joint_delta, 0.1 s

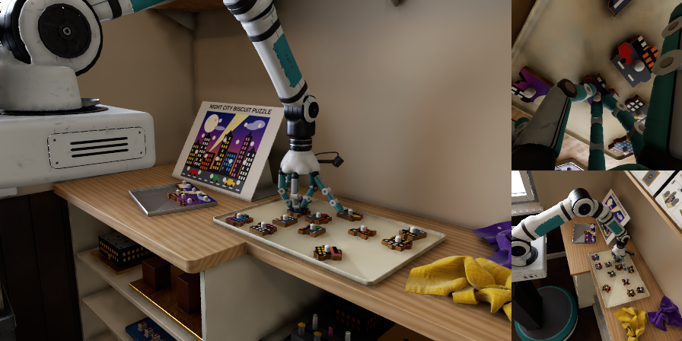R joints -10 58 83 0 38 -166, 655 103 29, 0 0 -100, -100 7 0, 14, tips 0 -15 146, 112 -36 130, 9 13 147, -9 12 147, -110 -35 132. Torso joints 776. Base. Camera -81 -649 371, 60 77 -23, 79 -62 0

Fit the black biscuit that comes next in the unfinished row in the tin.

R500500501500500500493t500503500i502500499m498497500r502497499l497499497 B500500500
